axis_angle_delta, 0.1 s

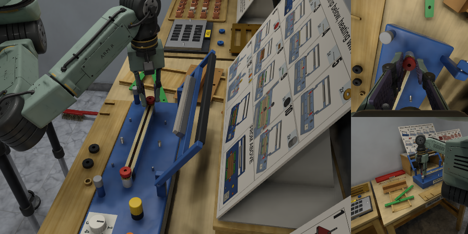R 601 -101 115, 1 -1 -100, 95 31 0, 22. Base. Camera 793 -822 660, -13 76 -64, 99 14 -4

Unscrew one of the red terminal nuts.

rotation: 0.01 0.03 1.00 20.0; gripper: 0.0
base: 0.0 0.0 0.0
